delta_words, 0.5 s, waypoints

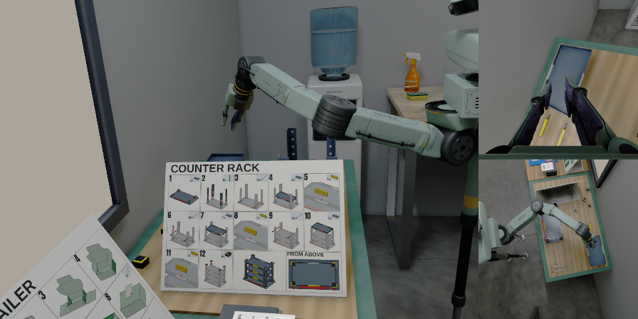R -65 391 1503, -37 81 45, 93 32 18, 24. Base. Camera 627, -2 33 94, 100 7 0

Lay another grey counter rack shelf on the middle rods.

R right 19 down 127 away 62 tipnear 1 cw 22 tipright 18 B500500500
